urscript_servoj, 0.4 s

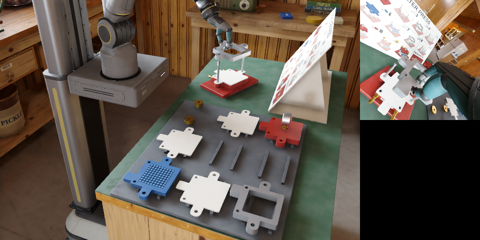R joints 17 19 72 122 -70 67 120, 393 208 156, 10 -2 -99, 88 -46 10, 11, tips 13 25 104, 18 48 106, 3 49 105. Torso joints 581. Base. Camera 720 -1025 657, -32 77 -55, 93 38 -1
servoj([0.3022, 0.3231, 1.2650, 2.1262, -1.2155, 1.1641, 2.0949])
rq_move(222)
set_thumb([0.013, 0.025, 0.104])
set_index([0.018, 0.048, 0.106])
set_middle([0.003, 0.049, 0.105])
set_torso([0.581])
set_base([0.000, 0.000, 0.0000])

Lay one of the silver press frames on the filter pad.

servoj([0.2206, 0.3618, 1.2351, 2.0916, -1.2191, 1.2237, 2.1292])
rq_move(255)
set_thumb([0.017, 0.057, 0.088])
set_index([0.016, 0.022, 0.092])
set_middle([0.004, 0.038, 0.099])
